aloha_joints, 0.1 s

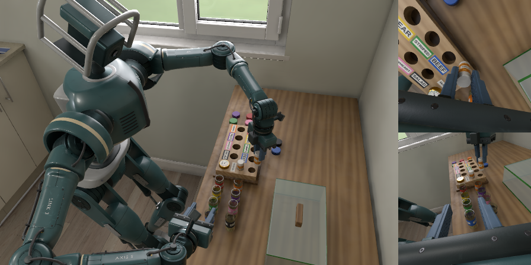R joints 39 77 -52 105 -31 59 -88, 405 -224 960, 8 94 -34, 100 -9 -1, 48. L joints 93 20 -101 76 -84 82 -85, 528 90 902, -2 1 -100, 64 -77 -2, 24. Torso joints 366. Base. Camera 578 -738 1752, -23 71 -67, 96 27 -5
[1.631, 0.357, -1.768, 1.335, -1.465, 1.437, -1.487, 0.21, 0.677, 1.343, -0.903, 1.832, -0.542, 1.023, -1.537, 0.44, 0.366, 0.000, 0.000, 0.000]

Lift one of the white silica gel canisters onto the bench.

[1.626, 0.383, -1.767, 1.246, -1.456, 1.445, -1.470, 0.00, 0.677, 1.343, -0.903, 1.832, -0.542, 1.023, -1.537, 0.44, 0.366, 0.000, 0.000, 0.000]
